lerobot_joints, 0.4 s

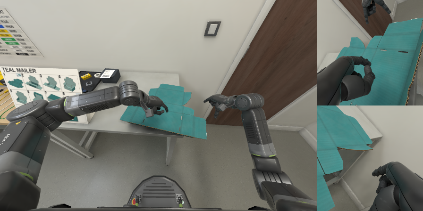R joints 22 32 0 107 43 -80 -7, 509 -309 891, 12 5 -99, 94 31 12, 71, tips 15 -12 123, 15 105 124, 6 43 74, -10 40 66, -21 39 60. L joints 76 36 -79 115 62 -63 27, 427 16 934, 0 0 -100, -60 80 0, 0, tips 33 -78 95, 29 -109 122, 6 -40 64, -10 -38 59, -22 -37 55. Torso joints 295. Base. Camera 91 0 1383, 67 1 -75, 1 -100 0
{"right_j1.pos": 21.7, "right_j2.pos": 32.2, "right_j3.pos": 0.5, "right_j4.pos": 106.6, "right_j5.pos": 42.9, "right_j6.pos": -79.6, "right_j7.pos": -6.8, "right_grip.pos": 74, "right_thumb_x.pos": 14.7, "right_thumb_y.pos": -11.8, "right_thumb_z.pos": 123.1, "right_index_x.pos": 15.1, "right_index_y.pos": 105.3, "right_index_z.pos": 123.8, "right_middle_x.pos": 6.2, "right_middle_y.pos": 43.4, "right_middle_z.pos": 74.1, "right_ring_x.pos": -9.7, "right_ring_y.pos": 40.1, "right_ring_z.pos": 65.7, "right_little_x.pos": -21.3, "right_little_y.pos": 39.2, "right_little_z.pos": 59.6, "left_j1.pos": 75.5, "left_j2.pos": 35.5, "left_j3.pos": -78.7, "left_j4.pos": 114.6, "left_j5.pos": 62.2, "left_j6.pos": -63.4, "left_j7.pos": 26.8, "left_grip.pos": 0, "left_thumb_x.pos": 32.8, "left_thumb_y.pos": -77.7, "left_thumb_z.pos": 94.8, "left_index_x.pos": 28.6, "left_index_y.pos": -109.5, "left_index_z.pos": 121.8, "left_middle_x.pos": 5.7, "left_middle_y.pos": -39.8, "left_middle_z.pos": 64.3, "left_ring_x.pos": -10.1, "left_ring_y.pos": -37.6, "left_ring_z.pos": 58.7, "left_little_x.pos": -21.9, "left_little_y.pos": -37.2, "left_little_z.pos": 54.8, "t1.pos": 294.5, "forward.pos": 0.0, "left.pos": 0.0, "turn_left.pos": 0.0}

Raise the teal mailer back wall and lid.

{"right_j1.pos": 22.7, "right_j2.pos": 31.2, "right_j3.pos": 1.6, "right_j4.pos": 97.3, "right_j5.pos": 53.9, "right_j6.pos": -69.7, "right_j7.pos": -22.4, "right_grip.pos": 74, "right_thumb_x.pos": 14.7, "right_thumb_y.pos": -11.9, "right_thumb_z.pos": 123.0, "right_index_x.pos": 15.1, "right_index_y.pos": 104.4, "right_index_z.pos": 123.8, "right_middle_x.pos": 6.3, "right_middle_y.pos": 43.5, "right_middle_z.pos": 74.7, "right_ring_x.pos": -9.8, "right_ring_y.pos": 40.2, "right_ring_z.pos": 65.0, "right_little_x.pos": -21.0, "right_little_y.pos": 39.2, "right_little_z.pos": 59.7, "left_j1.pos": 74.8, "left_j2.pos": 27.2, "left_j3.pos": -79.3, "left_j4.pos": 120.1, "left_j5.pos": 47.5, "left_j6.pos": -78.5, "left_j7.pos": 55.7, "left_grip.pos": 0, "left_thumb_x.pos": 33.1, "left_thumb_y.pos": -77.8, "left_thumb_z.pos": 94.9, "left_index_x.pos": 28.7, "left_index_y.pos": -109.7, "left_index_z.pos": 121.9, "left_middle_x.pos": 5.7, "left_middle_y.pos": -39.8, "left_middle_z.pos": 64.3, "left_ring_x.pos": -10.2, "left_ring_y.pos": -37.7, "left_ring_z.pos": 58.4, "left_little_x.pos": -21.7, "left_little_y.pos": -37.3, "left_little_z.pos": 54.9, "t1.pos": 294.5, "forward.pos": -0.1, "left.pos": 0.0, "turn_left.pos": 0.0}
